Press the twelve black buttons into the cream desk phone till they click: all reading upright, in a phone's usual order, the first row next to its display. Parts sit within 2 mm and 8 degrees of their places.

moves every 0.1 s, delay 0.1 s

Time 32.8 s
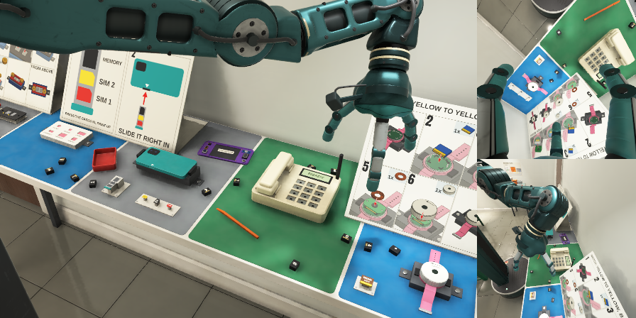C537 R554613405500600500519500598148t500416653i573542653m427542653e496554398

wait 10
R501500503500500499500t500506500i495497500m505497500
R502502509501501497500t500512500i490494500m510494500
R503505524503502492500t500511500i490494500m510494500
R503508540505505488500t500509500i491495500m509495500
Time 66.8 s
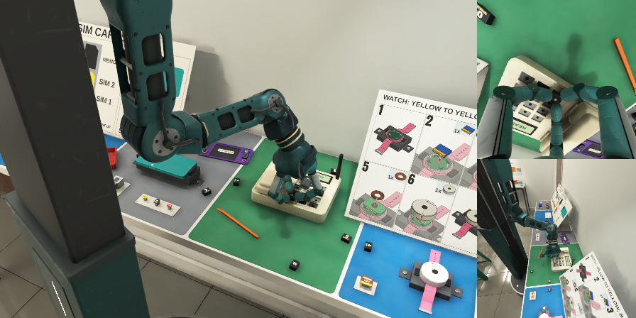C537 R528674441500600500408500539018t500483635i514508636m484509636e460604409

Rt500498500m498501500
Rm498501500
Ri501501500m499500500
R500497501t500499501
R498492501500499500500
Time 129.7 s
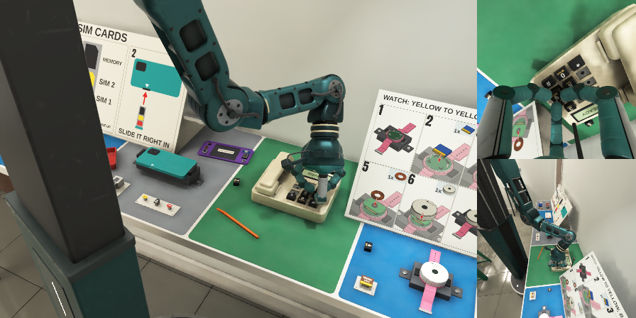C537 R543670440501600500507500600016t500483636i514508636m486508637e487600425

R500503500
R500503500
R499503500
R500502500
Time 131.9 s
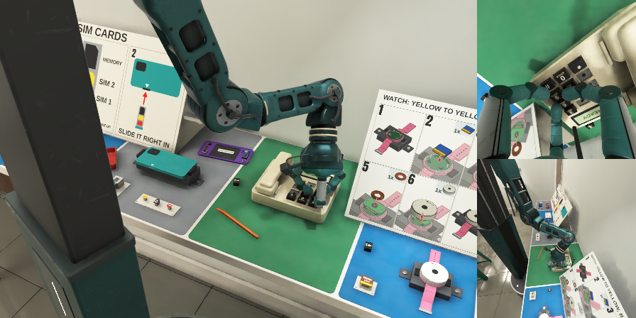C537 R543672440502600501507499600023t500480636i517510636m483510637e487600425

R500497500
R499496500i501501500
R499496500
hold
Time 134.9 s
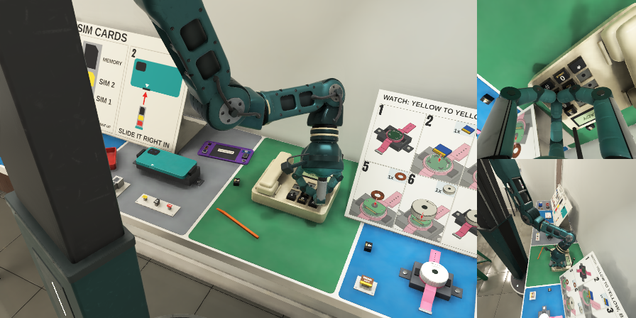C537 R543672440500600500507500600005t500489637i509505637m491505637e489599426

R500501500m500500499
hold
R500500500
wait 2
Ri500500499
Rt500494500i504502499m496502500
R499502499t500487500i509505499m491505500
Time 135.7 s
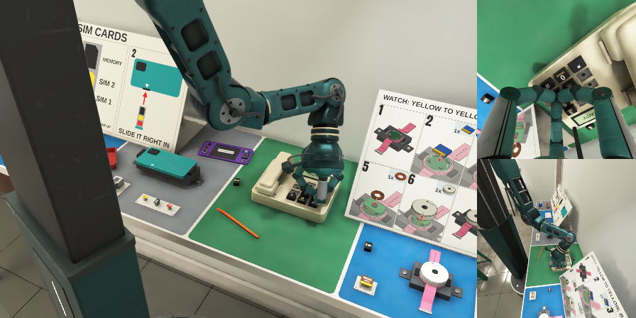C537 R543672440500600500507500600005t500489637i510506637m491505636e488599426

R499503499t500486500i508505500
Rt500489500i505503500
Rt500493501
Ri502501501m498501501
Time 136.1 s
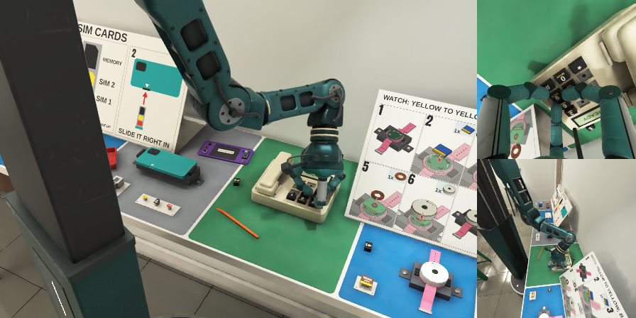C537 R543673440500600500507500600024t500477636i517510636m483510636e488599426

R500500500501500499500t500498501
R499496500502500495500t500500501
R496489502504501490500t500501502m500500501
R489478506506502486500t500504500
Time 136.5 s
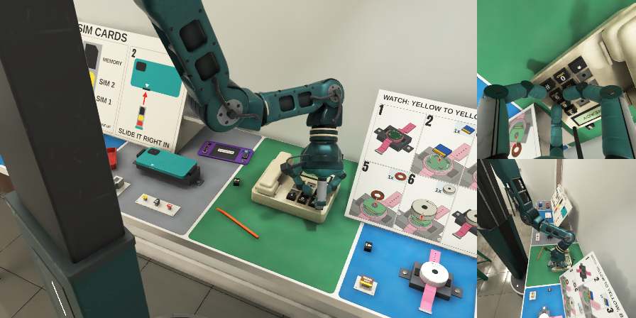C537 R543672440503600501507499600029t500474636i518510636m482511636e486600425

R478470514509504483500t500502500i502501500m499501500
R464470524513506482500
R452477533518508484500
R443489539522509489500
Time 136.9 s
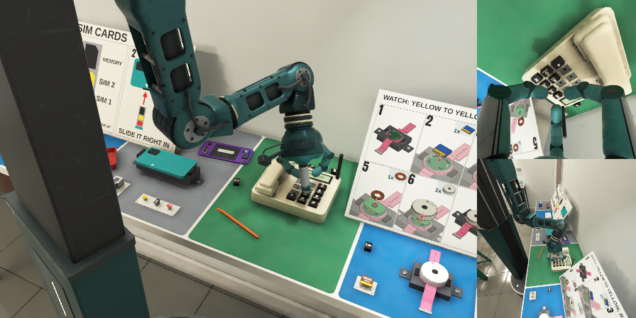C537 R535661446526596512511485598028t500477637i519511636m481511637e470604416

R439498540523509496500t500501500
R438501537522509503500
R438501533520508509500
R437500530516508514500
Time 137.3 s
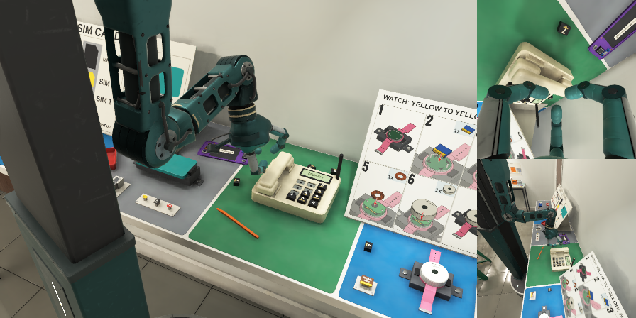C537 R511658463538586535521455587029t500477637i520512637m481511637e458604402

R436500527513507517500
R435499522509507519500
R434499516504508520500
R434499511499508521500
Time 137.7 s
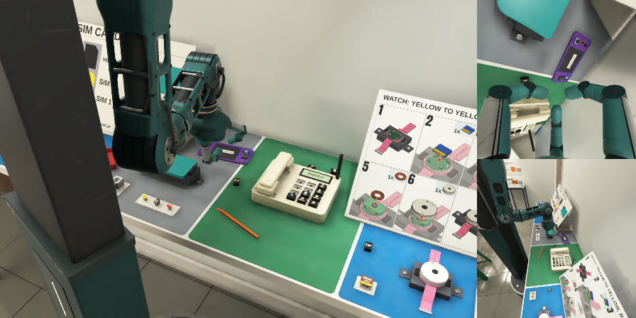C537 R485658474526584547540446574029t500478637i520512637m480511637e459603396

R434500506495508519500
R434500501490509517500
R432500495485510513500
R430501490481511508500
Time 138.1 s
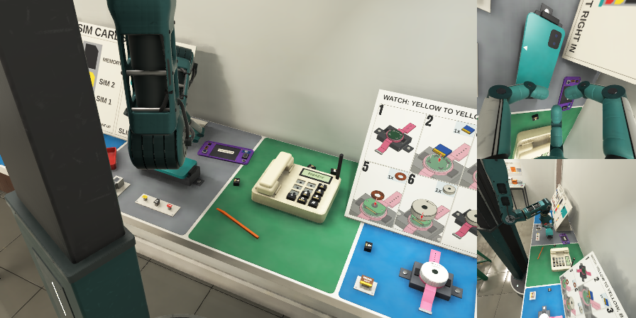C537 R457658477509591540562463570029t500478637i520512637m480511637e464604400

R428505484480512503500
R427513480481512499500
R429522478484512496500
R436530480490510495500
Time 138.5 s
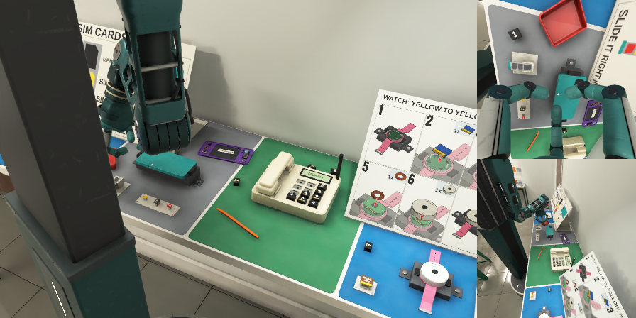C537 R428660470510599513575484565029t500478637i520512637m480511637e462604414

R449534483494508496500
R466532489497506499500
R481526494499504500500
R493516498
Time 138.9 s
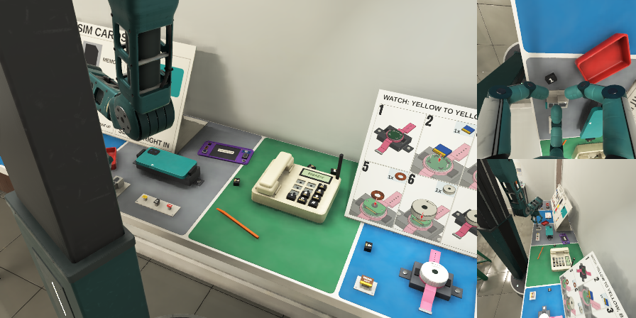C537 R407673463518598501581484557029t500478637i520512637m480511637e454603423

R499508500
hold
hold
hold
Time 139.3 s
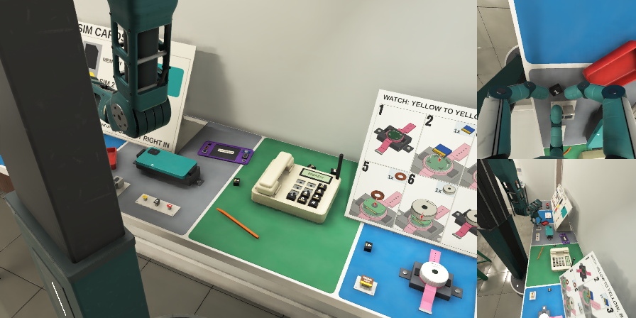C537 R405677463518598501582485556029t500478637i520512637m480511637e452603424

R500501500
R500503500
R500505501
R500505501
R500505501
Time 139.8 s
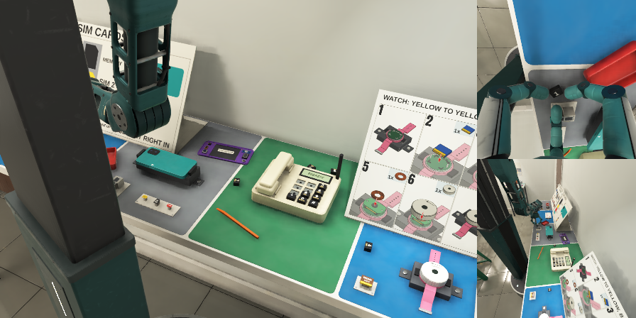C537 R405679463517598501582485555029t500478637i520512637m480511637e452602424

R500506500
R499506500
R500504500
hold
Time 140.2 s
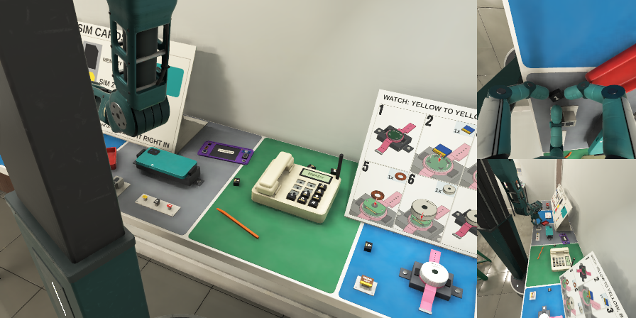C537 R405681463517598501582485555028t500478637i519511636m480511637e451602425

hold
R500501500
R500501500
hold
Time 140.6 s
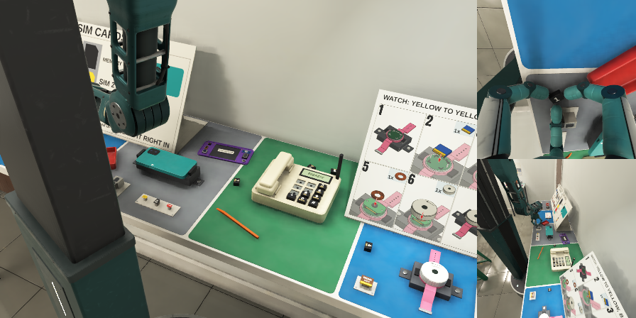C537 R405682463517598501582485555028t500478637i519511636m480511637e451602425

Rt500504500i497499501m504498500
Rt500505500i496498501m505497500
Rt500505500i496498500
Rt500504500i495497500m505497500
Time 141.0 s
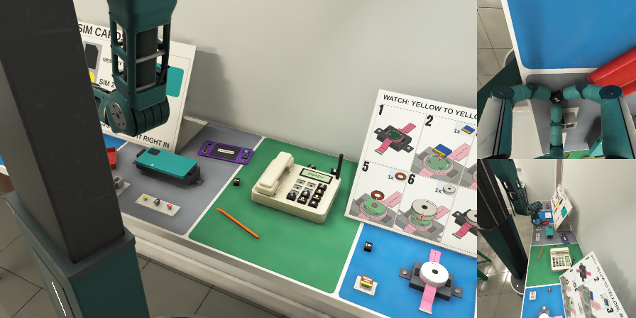C537 R405682463517598501582485556021t500481637i517510637m484509637e451602425

Rt500504500i495497500m505497500
Rt500499500i498499500m500500499
Rt500501498i497499497m503498497
Rt500504496i495497495m506496495
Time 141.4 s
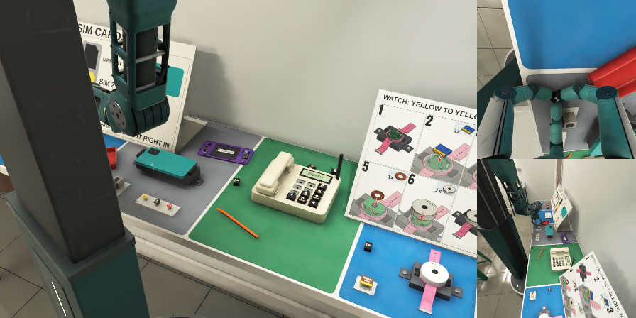C537 R405681463517598501582485556017t500483637i514508638m485508637e451602425

hold
Ri497498498
hold
Rm505496497
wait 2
R500497500
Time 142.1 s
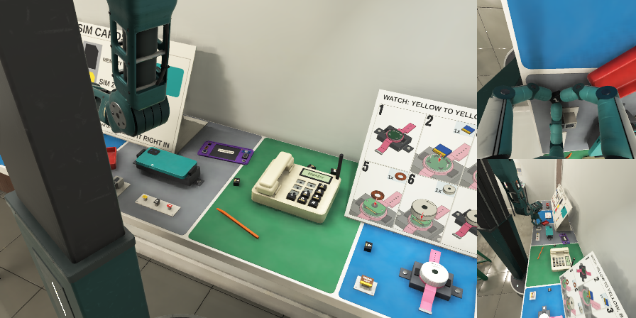C537 R405682463517598501582485556016t500482637i513508636m486508636e451602425

R501491500i496497498m506496496
R506480500500503501500t500505496i496497498m506495496
R514470499501507501500m506495496
R529461499501513501500t500506496i496497497m506495495
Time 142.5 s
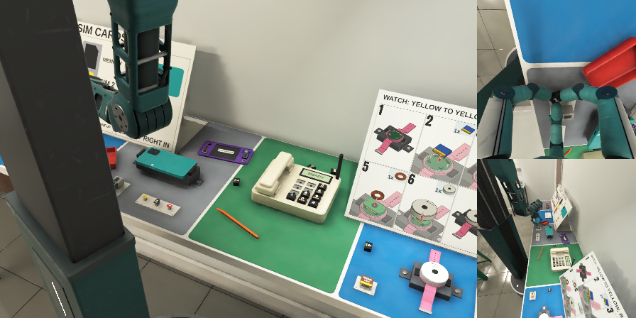C537 R406676463516599501584486553016t500482637i513508636m486508637e453603424

R543458499501520502500i495496497m507494495
R556465497502526503500m507494495
R566476495502531503500i495496497m507494495
R571487495501532502500i495496497m507494495
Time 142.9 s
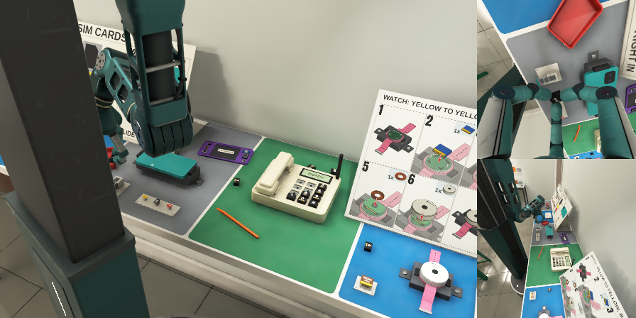C537 R425661462512599499596489525016t500482637i513508636m486508636e464604411

R573494495500533501500i495496497m507494495
R572499496500533501500i495496497m507494495
R571502498500533501500t500507495i495496496m507494494
R570501499500533500500i495496496m507494494
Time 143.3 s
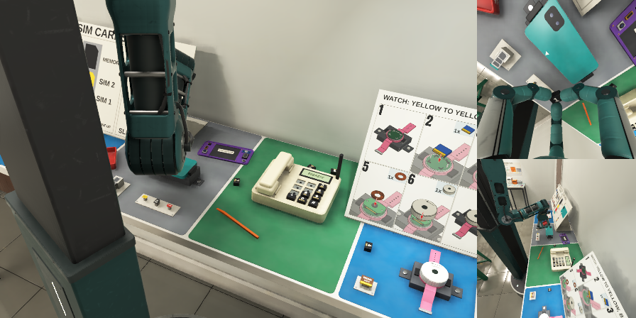C537 R455658460506600495597493479016t500482637i514508636m486508637e463603395

R571500498499533499500i495496496m507494494
R571499497498533499500i495496497m507494495
R572499497497533500500i495496497m506493495
R572499497497533499500i495496497m506493495
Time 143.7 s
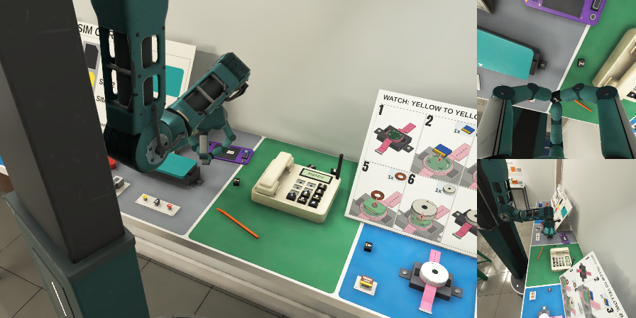C537 R483658459501600492577494436016t500482637i514508636m486508636e455603399

R572500497497533499500i495496497m506493495
R572502496496533499500i495496497m506493495
R571506496496532498500i495496497m506493495
R565514497496529498500i495496497m506493495
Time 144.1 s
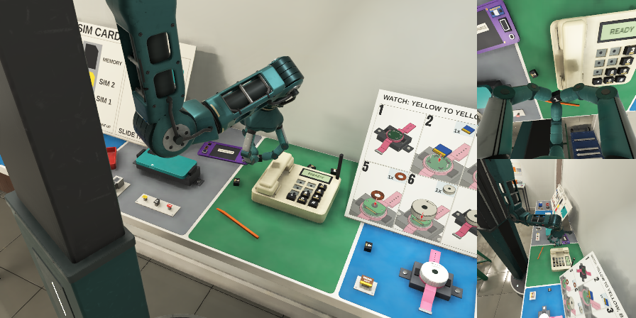C537 R513658457495599488540491409016t500482637i514508636m486508636e464604412

R557522497496525498500i496496497m506493495
R541526498497518498500i496496497m506493495
R526526498498512498500i496496497m506493495
R512519499i496496497m506493495
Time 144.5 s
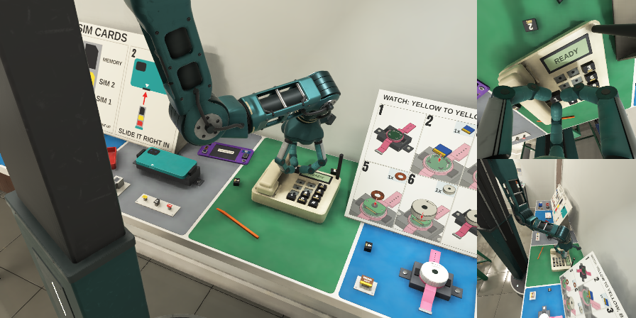C537 R533667456492599485509486401016t500482637i514508636m486508636e479603419

R505510500500502499500i496496497m506493495
R501504500i496496497m506493495
Ri496496497m506493495
Ri496496497m506493495
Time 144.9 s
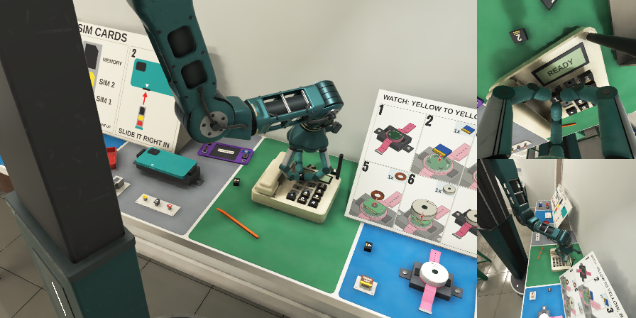C537 R535671456492599485506485401016t500482637i514508636m486508636e481602420

Ri496496497m506493495
Ri496496497m506493495
R500501500503499502500i496496497m506493495
R501503499506498504500i496496498m506493495
R501503498507498504500i497496498m506493495
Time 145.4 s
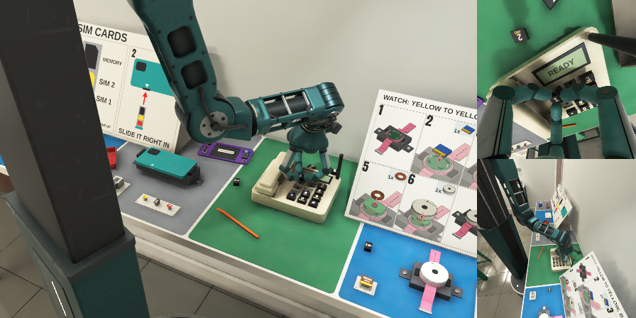C537 R535672456491599487507488401016t500482637i514508636m486508636e482602420

R501503499505499503500i497496498m506493495
R501503499i497495497m505493495
R501504500i497495498m505493495
R500503500i497495498m505493495
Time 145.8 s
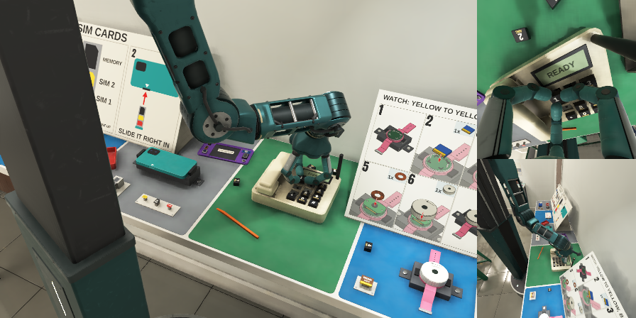C537 R535673455487599493509494401016t500482637i514508636m486508636e484602419

R500500500i497496498m505493495
Ri497496498m505493495
R500500500i497495497m505493495
Ri497495497m505493495
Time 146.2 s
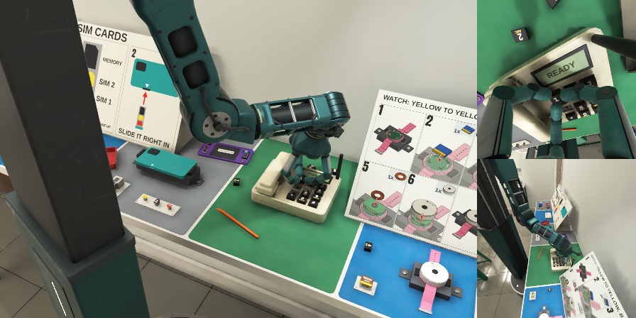C537 R535673455487599493508494401016t500482637i514508636m486508636e484602419

Ri497495497m505493495
Ri497495498m505492495
Rt500506495i498496498m505494496
Rt500503498i499498499m502497498
Rt500499500i501500500m499500500
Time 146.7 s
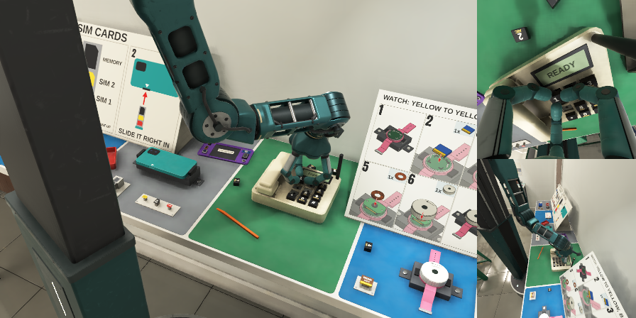C537 R535673455487599493508494401016t500482637i514508636m486508636e484602419

hold
Rt500498500i502501500m498501500
Rt500497500i503502500m497502500
hold
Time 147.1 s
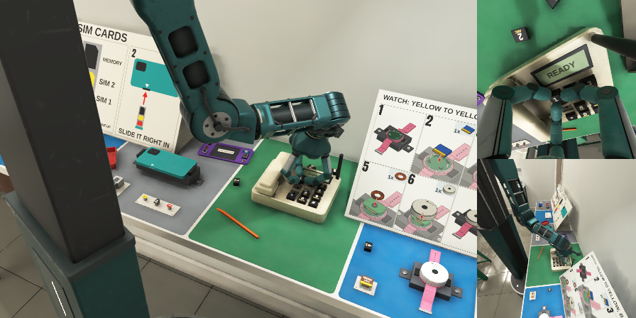C537 R535673455487599493508494401018t500481637i514508636m486508636e484602419

Ri503502500
hold
R500499500i503501501
R500497500
R500495499
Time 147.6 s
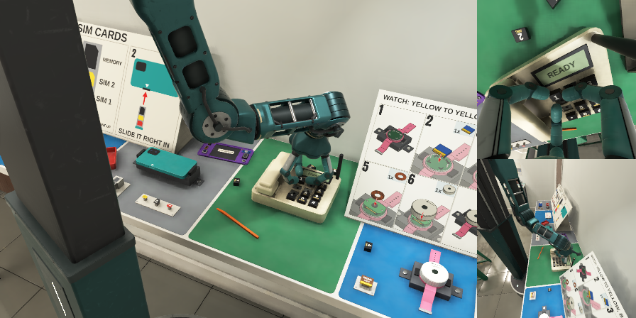C537 R535673455488599493508494401024t500479637i517510635m483510636e483602419

R500494499
Rt500501500i499500500
hold
hold
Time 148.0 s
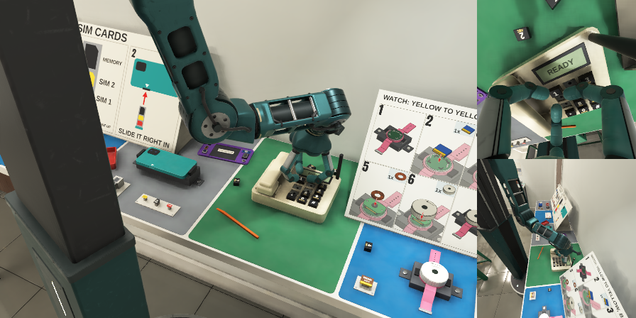C537 R535671455487599493508494401025t500479637i518510636m483510636e483602419

R501499500501500499500t500505500i497498500m504498500
R501499501503500496500i492495500
R501500501504500492500t500505500i496498500m504498500
R500500501505500491500t500504500i496498500m504497500
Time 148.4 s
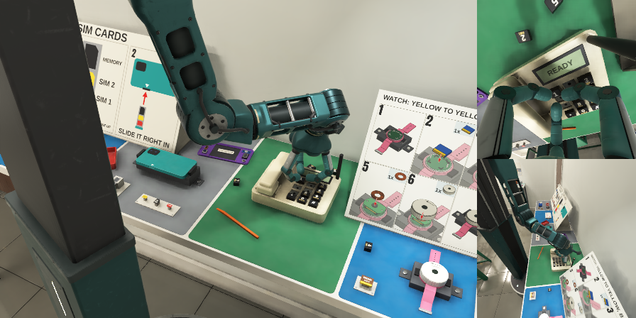C537 R536671455491600495508496400016t500484637i514508636m486508637e482602418

R500500501504500492500t500504500i497498500m504497500
R499503500t500504500m504498500
R499505500t500501498i497498498m503498498
R500505501t500501500i499500500m501499500
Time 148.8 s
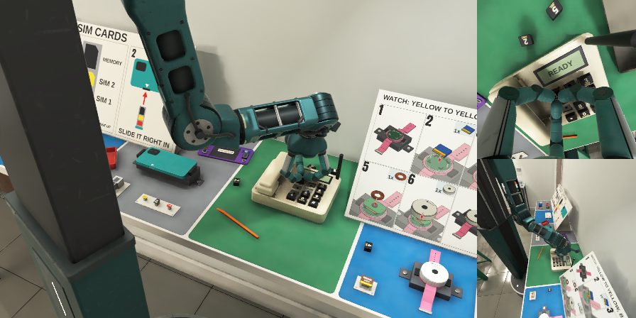C537 R536671456500600500508500400007t500488637i510506636m490506637e476603416

R501504501t500501499i498499499m502499499
R500504500t500503499i496498498m504498498
R500504499t500505497i494496495m507496495
R499505499i494497496m506497496
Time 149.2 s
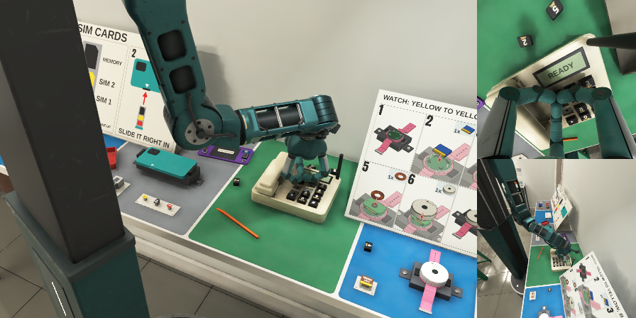C537 R536673456500600500508500400002t500490635i508505635m492504635e476603416

R499506500t500503499i495497497m504497497
R499507500t500501500i497498499m503498499
R499507500m502499500
R500500500500500500500t500500501i498499500
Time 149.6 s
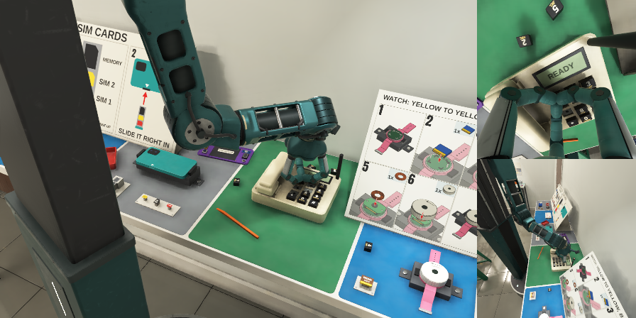C537 R536673456501600500508500400000t500492634i507504634m494504633e477603416

hold
Rt500501500
hold
hold
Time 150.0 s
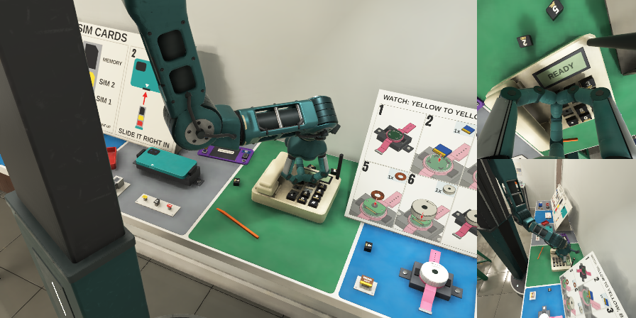C537 R536673456501600500508500400000t500491635i507504635m493504634e476603416

hold
Rm501499499
R499501499t500497500i502501500m498501500
Rt500491502i507504502m492505502
Rt500489503i510506502m489506503
